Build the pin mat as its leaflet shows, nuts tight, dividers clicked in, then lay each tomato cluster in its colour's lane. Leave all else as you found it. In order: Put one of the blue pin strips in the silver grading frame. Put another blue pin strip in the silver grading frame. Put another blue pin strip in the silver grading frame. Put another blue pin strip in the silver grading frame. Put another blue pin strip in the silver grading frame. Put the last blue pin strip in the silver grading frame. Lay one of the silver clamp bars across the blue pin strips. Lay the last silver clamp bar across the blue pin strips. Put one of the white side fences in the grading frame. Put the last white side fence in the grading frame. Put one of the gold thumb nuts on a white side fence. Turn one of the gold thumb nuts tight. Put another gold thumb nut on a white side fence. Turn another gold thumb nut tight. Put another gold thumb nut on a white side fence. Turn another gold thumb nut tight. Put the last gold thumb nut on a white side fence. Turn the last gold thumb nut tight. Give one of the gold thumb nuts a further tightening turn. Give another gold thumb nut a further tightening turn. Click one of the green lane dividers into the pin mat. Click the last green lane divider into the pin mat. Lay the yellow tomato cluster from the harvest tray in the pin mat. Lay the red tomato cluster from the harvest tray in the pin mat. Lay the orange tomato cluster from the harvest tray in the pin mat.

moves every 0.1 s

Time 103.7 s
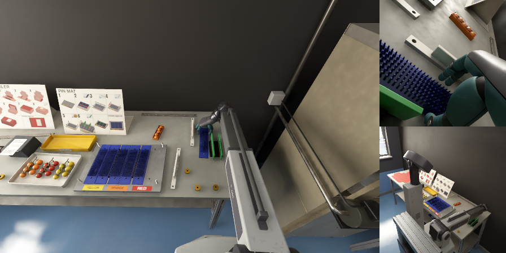C545 R525700434500600500400500508058t515511622i523584622m507584622r491531578l482532570e552646411 E501546

R501467500
R501464499
R502464491
R504468481
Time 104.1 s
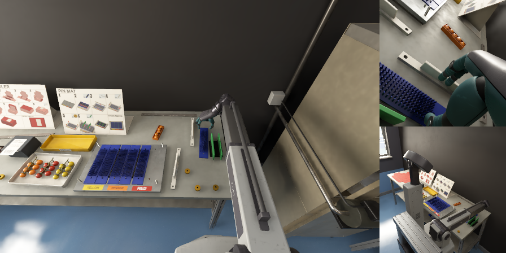C545 R525686434500600500400500508058t515511622i523584622m507584622r491531578l482532570e552633409 E501546

R507480469
R508492461
R507499466
R505500476
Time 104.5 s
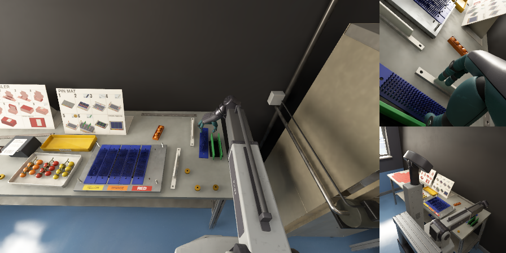C545 R528679418499600501400499509058t515511622i523584622m507584622r491531578l482532570e554628395 E501546

R503500488
hold
hold
hold
